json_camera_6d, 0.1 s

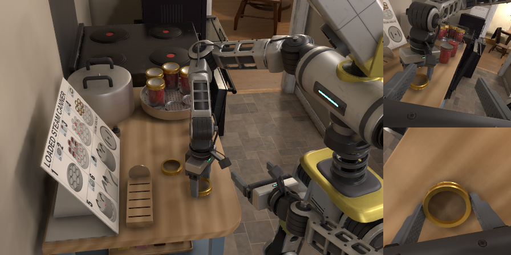R 27 173 1250, 0 81 59, -45 52 -72, 70. L 157 114 1064, -38 -40 84, 92 -21 32, 94. Base. Camera 891, 1 -81 -59
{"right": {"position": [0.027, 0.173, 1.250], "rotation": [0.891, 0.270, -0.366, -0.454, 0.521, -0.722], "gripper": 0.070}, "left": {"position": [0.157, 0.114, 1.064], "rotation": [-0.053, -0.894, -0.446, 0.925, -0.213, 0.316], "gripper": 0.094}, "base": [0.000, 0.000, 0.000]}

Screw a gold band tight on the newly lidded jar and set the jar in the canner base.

{"right": {"position": [0.028, 0.139, 1.226], "rotation": [0.917, 0.241, -0.318, -0.399, 0.531, -0.747], "gripper": 0.058}, "left": {"position": [0.158, 0.114, 1.064], "rotation": [-0.053, -0.894, -0.446, 0.925, -0.213, 0.316], "gripper": 0.094}, "base": [0.000, 0.000, 0.000]}
